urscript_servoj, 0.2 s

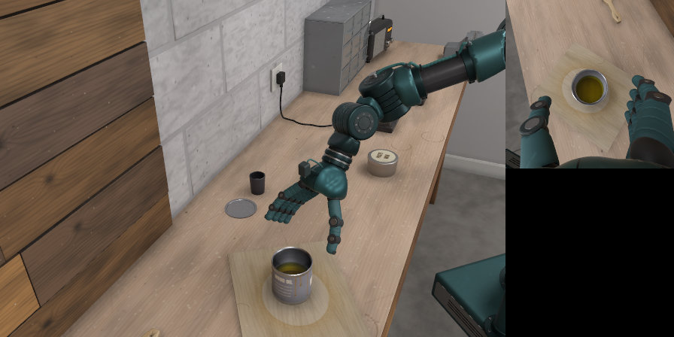R joints -61 17 106 -33 28 59, 146 577 156, -25 54 -80, 90 43 1, 126, tips 0 -74 144, 35 72 147, 12 72 146, -12 72 147, -35 71 147. Camera -574 913 799, 81 -26 -53, -32 -95 -3
servoj([-1.0724, 0.2947, 1.8587, -0.5803, 0.4944, 1.0303])
rq_move(0)
set_thumb([0.000, -0.074, 0.144])
set_index([0.035, 0.072, 0.147])
set_middle([0.012, 0.072, 0.146])
set_ring([-0.012, 0.072, 0.147])
set_little([-0.035, 0.071, 0.147])

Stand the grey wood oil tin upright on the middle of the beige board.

servoj([-1.0525, 0.2688, 1.8396, -0.6091, 0.5402, 1.0510])
set_index([0.035, 0.071, 0.147])
set_middle([0.012, 0.072, 0.147])
set_ring([-0.012, 0.071, 0.147])
